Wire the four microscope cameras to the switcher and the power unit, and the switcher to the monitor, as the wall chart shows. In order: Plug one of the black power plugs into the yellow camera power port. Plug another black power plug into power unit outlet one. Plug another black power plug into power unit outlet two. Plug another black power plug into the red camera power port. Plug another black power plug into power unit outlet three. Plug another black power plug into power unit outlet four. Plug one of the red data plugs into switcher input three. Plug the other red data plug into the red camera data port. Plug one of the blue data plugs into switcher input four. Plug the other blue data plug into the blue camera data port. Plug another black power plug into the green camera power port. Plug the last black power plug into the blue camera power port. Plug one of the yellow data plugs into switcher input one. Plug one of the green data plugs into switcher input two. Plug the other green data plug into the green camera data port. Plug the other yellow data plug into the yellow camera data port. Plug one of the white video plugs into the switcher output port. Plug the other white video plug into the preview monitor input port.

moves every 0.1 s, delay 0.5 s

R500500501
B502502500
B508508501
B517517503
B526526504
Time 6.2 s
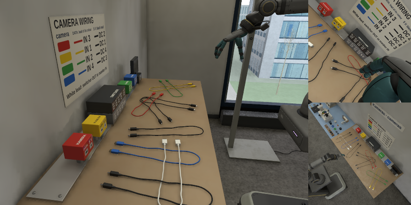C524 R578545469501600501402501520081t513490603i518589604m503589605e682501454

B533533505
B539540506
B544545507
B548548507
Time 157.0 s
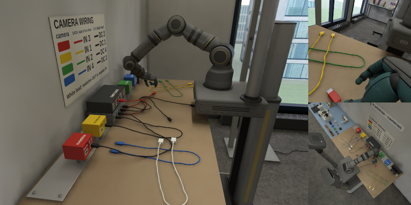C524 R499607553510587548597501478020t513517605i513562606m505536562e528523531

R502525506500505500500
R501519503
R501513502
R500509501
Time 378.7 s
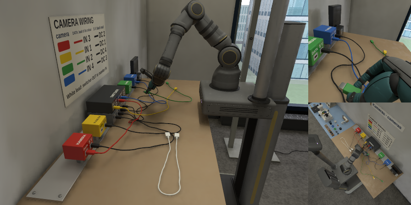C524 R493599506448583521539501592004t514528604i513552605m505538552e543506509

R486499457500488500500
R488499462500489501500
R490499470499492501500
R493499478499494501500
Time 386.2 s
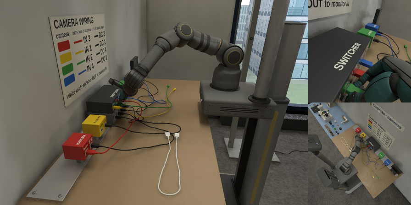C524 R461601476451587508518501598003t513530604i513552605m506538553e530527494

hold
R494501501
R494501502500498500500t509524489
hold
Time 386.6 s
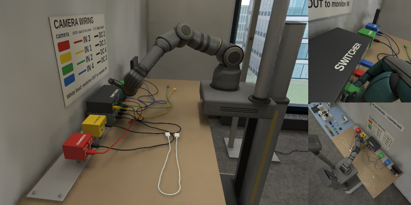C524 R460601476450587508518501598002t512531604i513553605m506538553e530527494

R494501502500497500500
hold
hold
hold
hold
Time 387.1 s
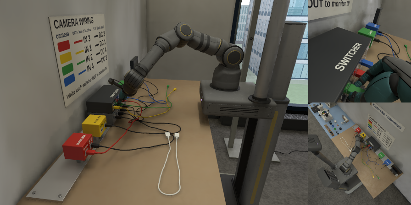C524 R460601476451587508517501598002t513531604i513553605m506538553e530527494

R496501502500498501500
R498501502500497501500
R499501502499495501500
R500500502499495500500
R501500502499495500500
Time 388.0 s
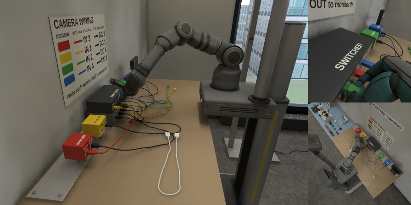C524 R461601477450586505512502599003t515530604i513552605m506538553e531525495

R501499501
hold
Rt503526488
hold
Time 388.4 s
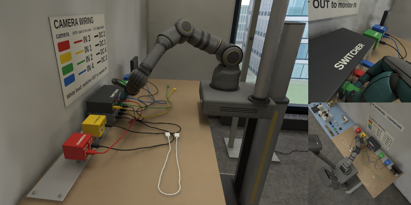C524 R461601477450586503508501600003t516529604i513551605m506538553e531523497

hold
Rt501513495i502486495
Rt501500500i500499500
Rt500499500i500501500
Rt501499500i500502500
Rt500499500i500502500
Rt500498500i500502500
Rt498493500i500506500m500499503
Rt497494500i500505500
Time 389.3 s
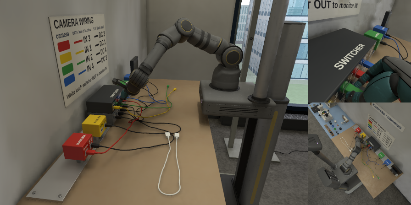C524 R461601477450586502506501600006t517527605i513553606m506538553e532522497

Ri500503500m500498506
Rt498498500m500499506
Rm500500505
hold
Rt499500500m500500502
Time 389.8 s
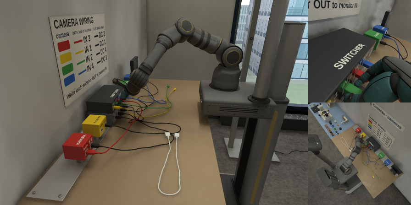C524 R461601477450586502506501600012t516523605i513557605m506537554e532522497

hold
Rm500500501
hold
hold
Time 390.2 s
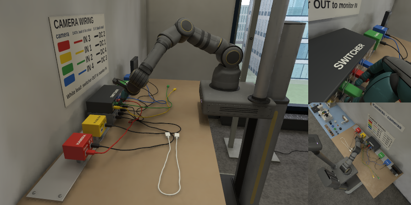C524 R461601477450586502506501600015t513520605i513559606m506536562e532522497

R506493500t500498500i500501500
R514486500e506487507
R525477503500503501500
R533472508500507502500
R540473518501513504500
R542478528501519506500
R541486539501522505500
R537492547501524504500
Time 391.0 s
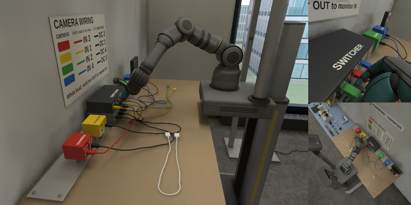C524 R463599477450586502506501600017t513519605i513560606m506536562e533519498

R533498554501524502500
R530502558501524501500
R529504561500523500500
R528505561500523499500
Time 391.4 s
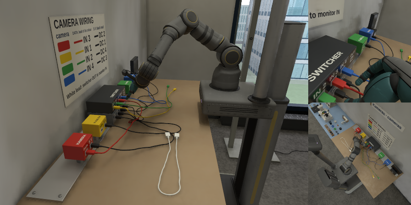C524 R475591482446584509519502598017t513518605i513560606m506536562e539511502

R528506562500523499500
R528506561500523499500e510494523
R528506561500523500500e510495524
R528506561500522500500
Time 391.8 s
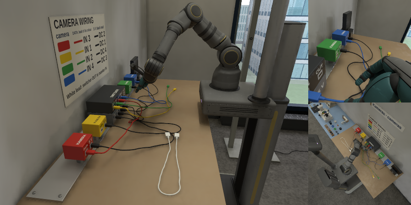C524 R484590496447582521539502592017t513518605i513560606m506536562e542507506

R527505561500523500500
R527506562500522499500
R525509562500523499500
R524513561500523499500
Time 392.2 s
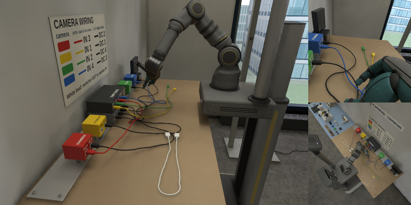C524 R495592517455583534562502578017t513518605i513560606m506536562e546503514

R523516561500523500500
R522518560500523500500
R522519561500523500500
R523519561500523500500
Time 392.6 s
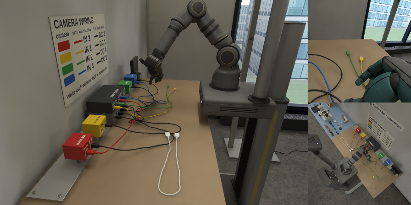C524 R503594535464583543579502561017t513518605i513560606m506536562e549502521

R523520562500523500500
R523520562501523500500
R522523560501523500500e498529532
R520525557500524500500
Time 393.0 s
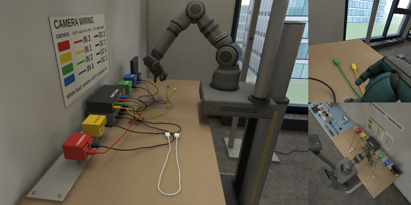C524 R511599554476583551591502540017t513518605i513560606m506536562e549506528

R518526551500523500500
R516525544500521500500
R512521534500516500500
R509516525500512500500
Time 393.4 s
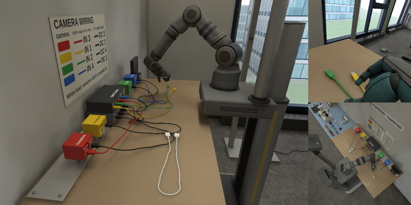C524 R518605572489583555599502517017t513518605i513560606m506536562e548512537

R505509515
hold
hold
hold
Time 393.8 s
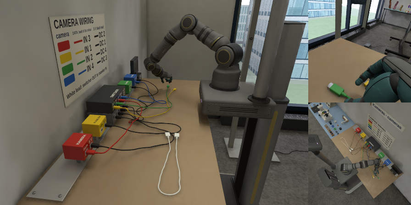C524 R524613588503583556600501493017t513518605i513560606m506536562e547523545

hold
hold
hold
hold
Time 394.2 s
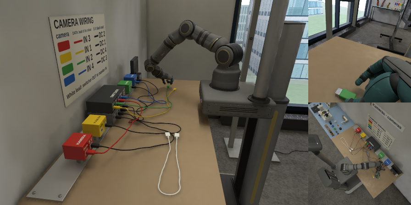C524 R526616592508583555599501485017t513518605i513560606m506536562e547526547

R499500499
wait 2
R501504501501499500500
R502508502
R503512502
R502512502
R501510501
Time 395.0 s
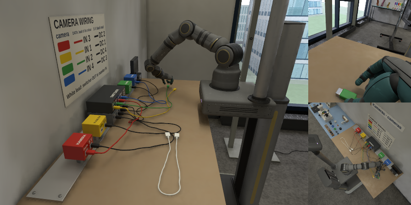C524 R526616592507583555599501485017t513518605i513560606m506536562e547526547

R501508501
hold
hold
hold
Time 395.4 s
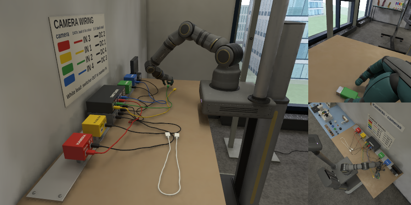C524 R526619593507583556599501485017t513518605i513560606m506536562e547527547

Rt500504500i500497500
Rt499506500i499495500
Ri500494500
Rt499506500i500494500
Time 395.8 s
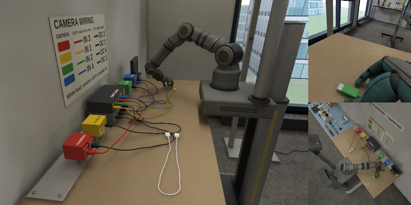C524 R527621593507582556599502486018t513518605i513560605m506536562e546529547

Rt499505500i500493500
Rt499506500i500493500
Rt499506499i500493499
R499502500t500503499i501496499
Rt500511496i502488496m500500499
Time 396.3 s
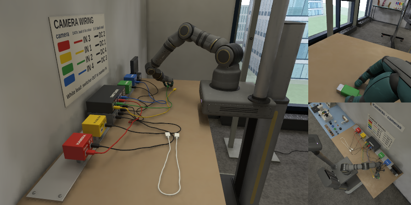C524 R527621593507582556599502486010t513523605i513555606m506536562e546529548

Rt502520492i504480491m500500497
Rt502525489i505475488
Rt502524490i503475488m500500497
Rm500500497
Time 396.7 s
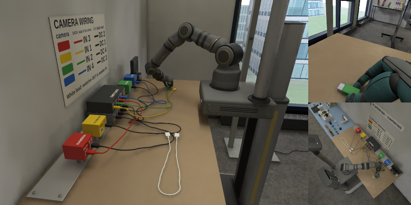C524 R527621593507582556599501485005t513526605i513552606m506536562e546529547

hold
R500500500m500500497
R499495499500499500500
R498488498500498500500
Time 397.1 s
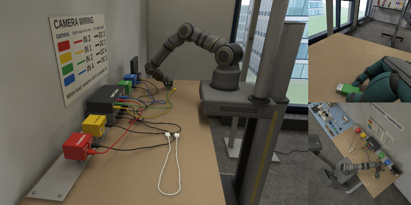C524 R527621593507582556599502486003t514528604i514550606m506536559e546530547

R496483497500494500500t502521492i503479491m500500498
R494480495500489500500t502514496i502486495m500500498
R492482493500483500500t501511497i501488496m500500498
R491484492500478500500m500501498
R490486491500475499500
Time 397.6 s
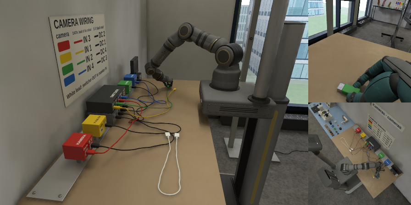C524 R527621593507582556599502486003t513528604i514550606m506537556e546529547

R490487492500474499500t502512496i502488496
R490488492500474499500t502513495i502487495
R489488491500474500500t502512496i502488496
R489488489499474500500t501512496
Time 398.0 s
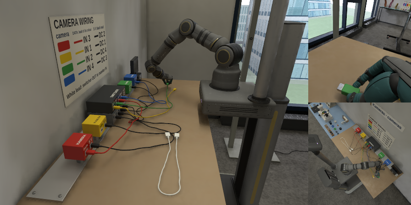C524 R525615592500582557600502498004t513527605i514551606m506537554e548522545

R487488486499474500500
R485489479500474500500
R483490472500474500500t500513496i502487496
R481491467500474500500t500512496i502488496
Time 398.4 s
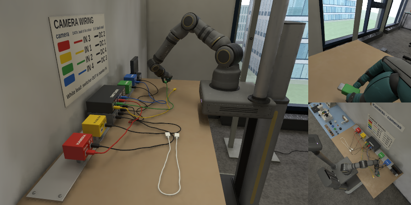C524 R521611590485582555597501525004t514527604i513550606m506538553e550514541

R480491465500474500500t500513496i502487495
R480491465500474500500t501512497i502488496
R480491464500474500500
R480492464500475500500t501512496
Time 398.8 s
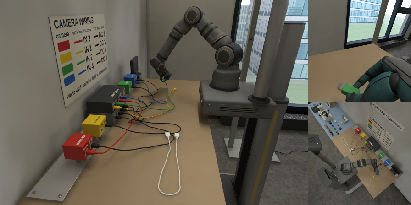C524 R516608585471583548586501550005t514527604i513550606m506538553e553508536

R479494463499476500500
R479495461499478500500e504493490
R480497459500479500500
R481497457500480500500
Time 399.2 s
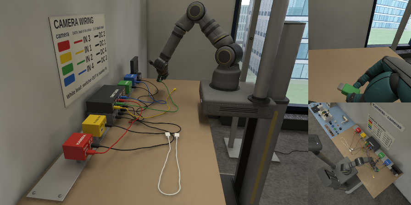C524 R510605576460583540572501570005t513527605i513550606m506538553e554504532

R481498457500481500500
R480499458500482500500
R479500459500482500500
R478503464500484500500
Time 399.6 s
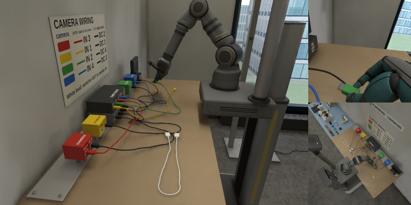C524 R504603564451583528552501586004t514527604i513551606m506538553e555501528

R478505471499486500500
R481505479499489500500
R485505486499492500500
R491503491
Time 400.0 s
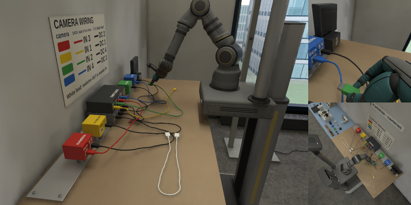C524 R497603549446583517531501595004t514527604i513551606m506538553e554500524

hold
hold
hold
hold
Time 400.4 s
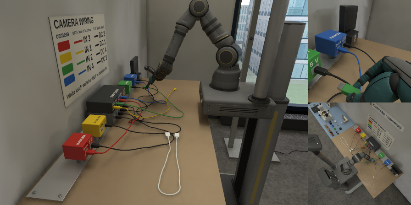C524 R490604540445583508517501599004t514527604i513551606m506538553e552501523

hold
hold
R500500501
hold
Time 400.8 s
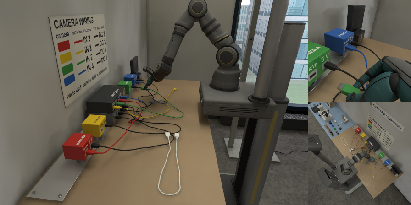C524 R488605538444583506514502599004t514527604i513551606m506538553e551502523

R500500502
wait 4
R497500501501500500500
R493501501
R487503503502499499500
R481504504503499498500
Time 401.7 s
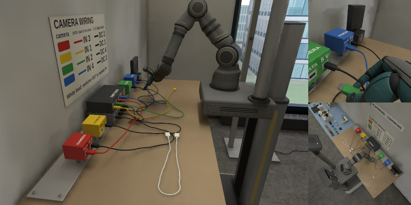C524 R488605539444583506514502599004t514527604i513551606m506538553e551502523

R478504505503499498500
R476504505503499498500
R477503504
R479502504
R484501502
